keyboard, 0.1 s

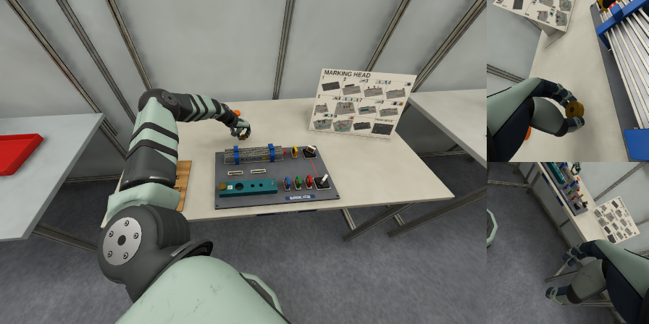R 542 471 -183, 0 100 0, -26 0 97, 51, tips 12 8 104, 20 71 105, 5 71 105, -8 34 56. L -2 597 627, 0 100 0, -80 0 -60, 21, tips 13 -22 104, 21 -56 105, 6 -55 105, -8 -36 47. Base. Head 40 52. Camera 653, 0 79 62, 100 0 0

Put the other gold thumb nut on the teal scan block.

L> d4 r10 s8 q7 x15
